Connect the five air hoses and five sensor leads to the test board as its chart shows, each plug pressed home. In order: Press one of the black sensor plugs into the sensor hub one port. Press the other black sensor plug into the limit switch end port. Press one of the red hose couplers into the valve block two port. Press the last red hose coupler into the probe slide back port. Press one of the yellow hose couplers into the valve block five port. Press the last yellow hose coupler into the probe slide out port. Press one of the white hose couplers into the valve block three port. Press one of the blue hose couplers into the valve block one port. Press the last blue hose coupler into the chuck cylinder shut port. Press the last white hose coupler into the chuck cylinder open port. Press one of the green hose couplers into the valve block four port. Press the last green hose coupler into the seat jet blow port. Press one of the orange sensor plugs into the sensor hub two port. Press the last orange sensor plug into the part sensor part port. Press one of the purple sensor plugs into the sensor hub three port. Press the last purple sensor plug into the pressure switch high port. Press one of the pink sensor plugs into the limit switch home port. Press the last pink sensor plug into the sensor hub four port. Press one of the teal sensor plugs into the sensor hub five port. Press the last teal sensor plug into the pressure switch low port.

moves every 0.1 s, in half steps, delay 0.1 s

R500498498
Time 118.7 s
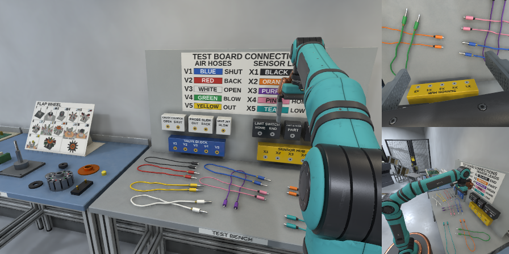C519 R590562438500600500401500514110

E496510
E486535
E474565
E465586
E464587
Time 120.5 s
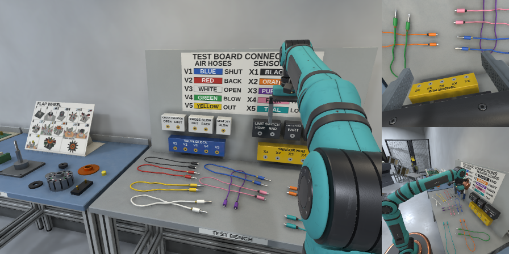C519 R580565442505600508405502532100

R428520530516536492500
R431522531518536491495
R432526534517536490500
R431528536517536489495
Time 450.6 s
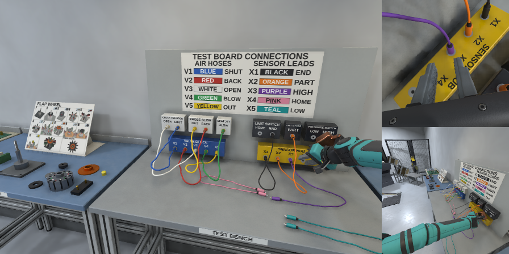C519 R621618474473556579421440516026

R517468436491466475500
R510468435492466474500
R505470436494466476500
R498480440495466478500
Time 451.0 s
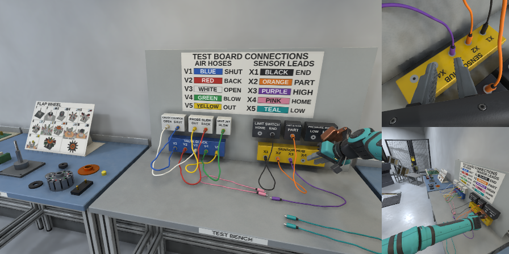C519 R624612462467565569410455499026

R495484441496464478500
R489490440497464479500
R487494439496464479500
R482494438497464479500
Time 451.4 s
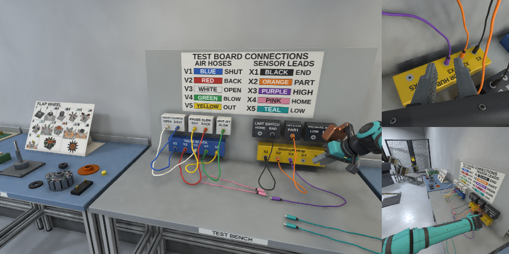C519 R623610451462571560408468480026

R478494440498464479500
R473496444498464480500
R472496446497462481500
R471496449498462481500
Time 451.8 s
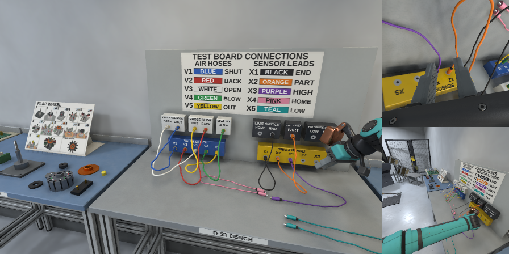C519 R620609442460576551410478462026

R472496451499462481500
R469496458499462483500
R467498463498462484500
R465498470500460487500
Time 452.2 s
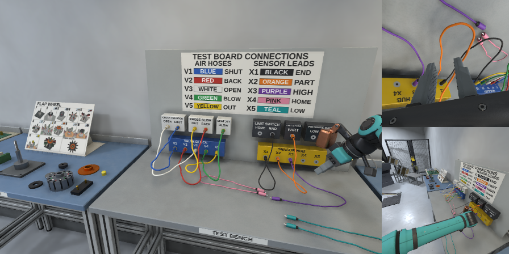C519 R615609434459581541419488442026

R460500476500460487500
R449504484501458490500
R439508493503460492500
R431514497502458493500
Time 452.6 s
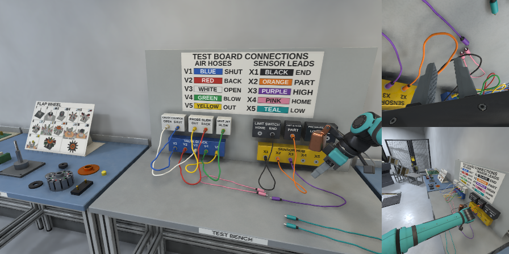C519 R608609429457585531435494424026

R426518498504460495500
R419524498502458496500
R416532499505460497500
R425550503504464498500
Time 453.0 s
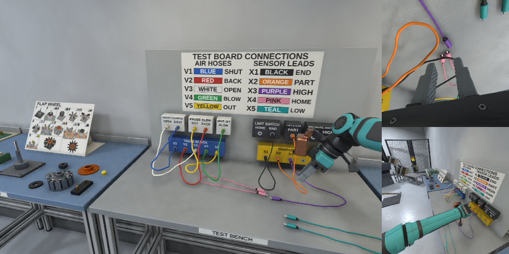C519 R593613429453586520459499409026

R439566508502472499500
R460576514500482500500
R478574518
R492558516
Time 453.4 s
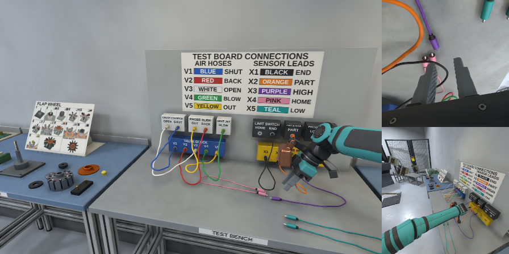C519 R583624431452587513474500403026

R498542511
R501522506
R500508502
hold
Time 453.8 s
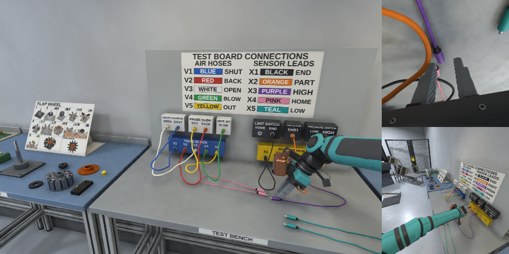C519 R582633434451586512475500403026

R500498498500498500500
hold
hold
hold
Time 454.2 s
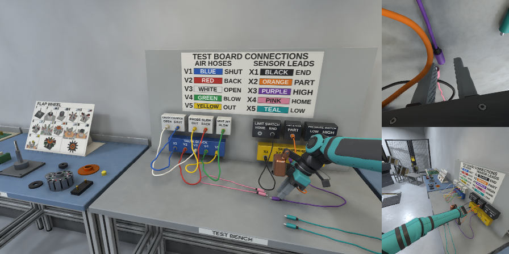C519 R582633434451587512476500403026

R500502502
R499508506502502500500
R498516511
R496520511500504500500
R498522509500502500500
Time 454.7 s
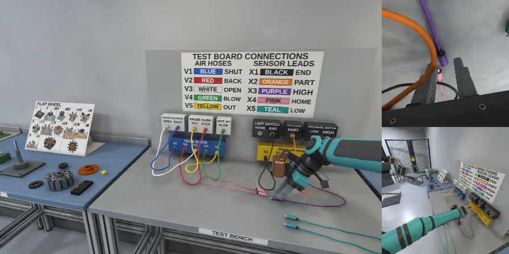C519 R581635435452587513475501403026

R497522505
R496518501
R496512499
R498506499
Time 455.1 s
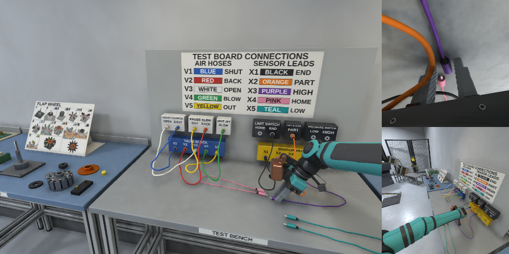C519 R580640437452587513474500403026

hold
hold
R501500498500500500475
hold
hold
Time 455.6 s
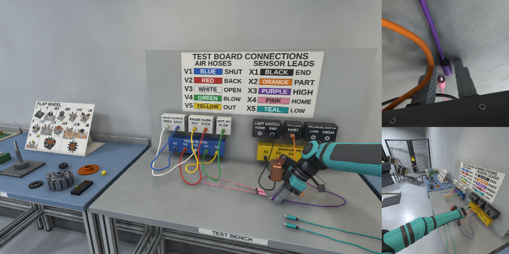C519 R580640436452587513474500403021

hold
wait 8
R502492489500502500500
R505484476500506500500
R515472458502512500500
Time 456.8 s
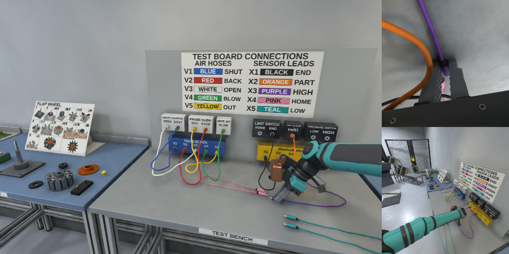C519 R580640436452587513474500403013

R523464445502520500500
R534462441500530500500
R544458445500536500500
R557456463500540500500
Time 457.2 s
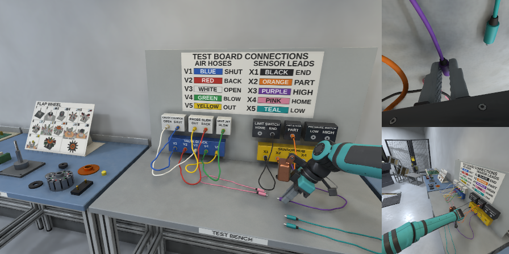C519 R586633425454586521458500409013

R568450482500540500500
R576448495500542500500
R580444497500542500500
R581444498502542499500
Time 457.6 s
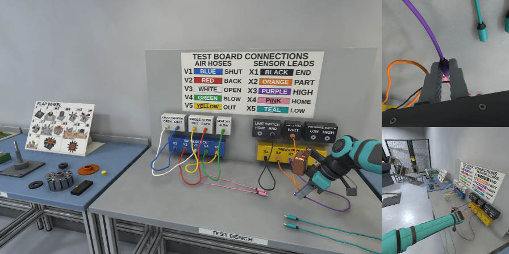C519 R597625423460586531439500421013

R581444500500542497500
R578448506500542497500
R574450508499542499500
R570454513500542500500
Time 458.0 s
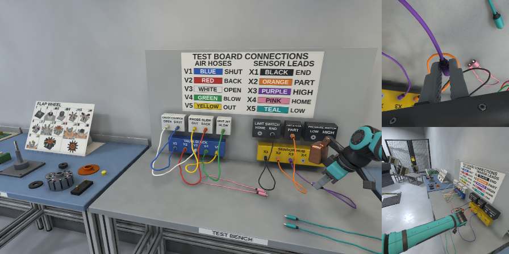C519 R613615424471586541419500442013

R567458521501542498500
R564460533501542498500
R563462543501542498500
R562462555501542498500
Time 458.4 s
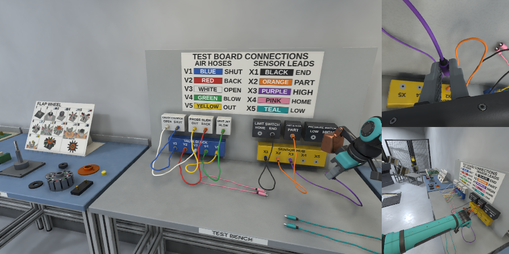C519 R624608429482587547406500465013

R559464561501542498500
R555466569501540498500
R553466574502540501500
R546470576502542500500
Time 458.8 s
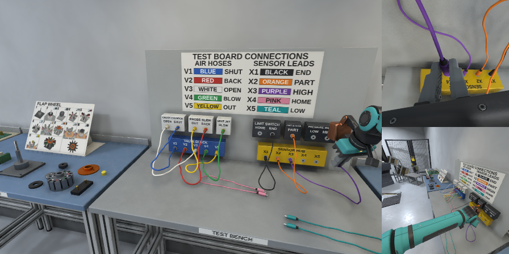C519 R634603440493587550401500486013

R538472576502542500500
R531478576500540498500
R528482578500538498500
R527488583500532498500
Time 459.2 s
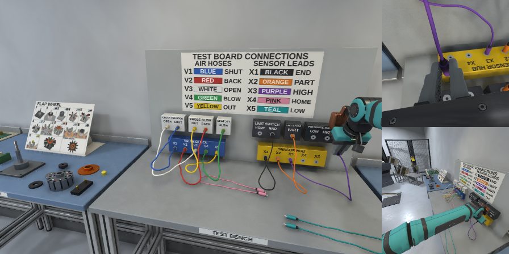C519 R641598455507587549401500515013

R524492584502522500500
R521494574502512500500
R516494556502506500500
R510494537
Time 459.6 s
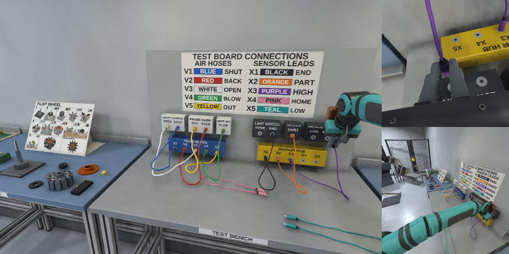C519 R645598468512587549403500525013

R505494523
R504496518
R505494513
R505496511
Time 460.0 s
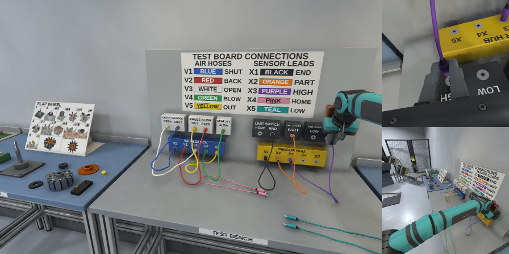C519 R646597473513586549403500526013

R502496510
R502498510
R502498508
hold
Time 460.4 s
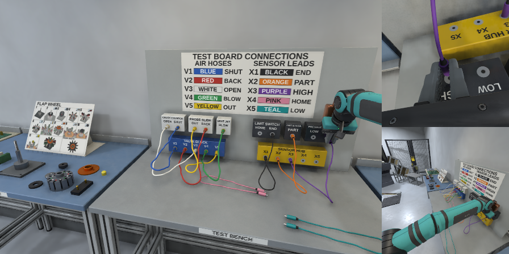C519 R646597475513586549403500525013

hold
hold
R500496498
R500496500498500500500
R501494504
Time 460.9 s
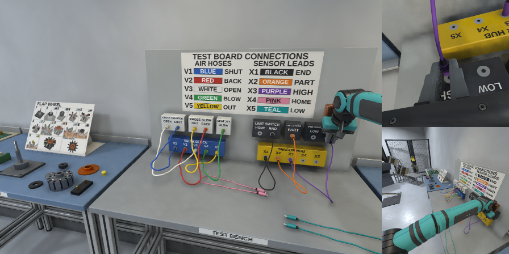C519 R647597476513586549403500525013

R501494506
R501494506
R501496506
R501496506
